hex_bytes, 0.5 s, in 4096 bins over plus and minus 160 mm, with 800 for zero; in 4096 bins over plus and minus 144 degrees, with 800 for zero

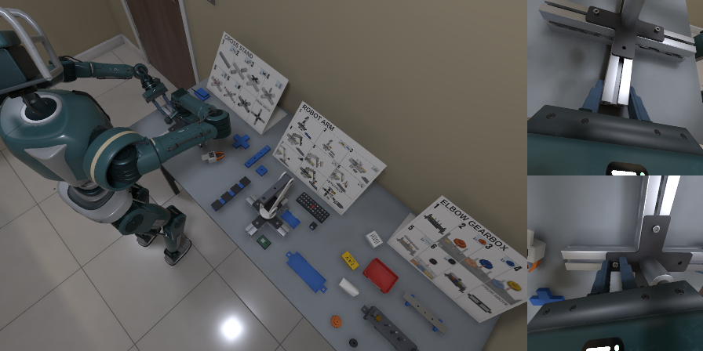R -290 1099 801, -1 100 1, -86 -1 51, 18. L -422 1135 934, 52 68 -52, -71 0 -71, 40. Base. Camera 1158, 5 89 45, 100 -5 0

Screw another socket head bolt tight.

8037FC80480080275EFFF800800800800800800BF3800800800
